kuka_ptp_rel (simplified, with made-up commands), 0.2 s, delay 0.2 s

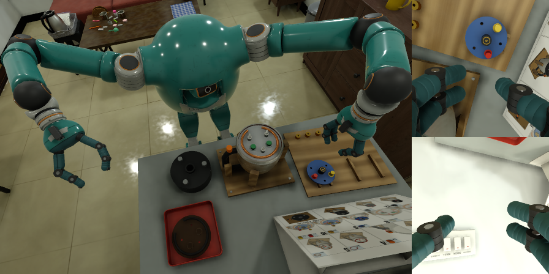R joints 103 131 -59 129 119 -36 -89, 478 -323 322, 75 39 -53, -46 89 0, 50, tips 0 -34 146, 12 33 147, -12 33 147. L joints 118 86 -70 95 -74 103 49, 508 335 219, -2 0 -100, 98 18 -2, 28, tips 0 23 145, 12 -21 147, -12 -22 147. Torso joints 375. Base. Camera 745 -34 784, -54 1 -84, 19 97 -11

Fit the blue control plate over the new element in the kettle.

R: PTP_REL {A1 0.04, A2 -0.02, A3 0.15, A4 -0.04, A5 0.01, A6 -0.12, A7 0.08}
R: GRIP(49.6)
L: PTP_REL {A1 -4.43, A2 -0.01, A3 -1.93, A4 1.84, A5 -2.26, A6 -6.11, A7 -3.58}
L: GRIP(27.8)
